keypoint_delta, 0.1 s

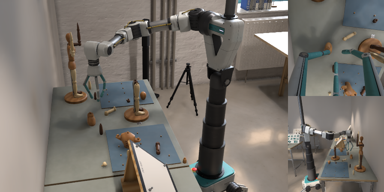R -270 901 1685, 2 100 0, 98 -2 -22, 47, tips 0 -30 199, 26 15 199, -26 15 199. Base. Camera 1050, 0 47 88, 100 0 0

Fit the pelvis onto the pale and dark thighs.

R468544480490498482502500517i500501500m500499500 B500500500
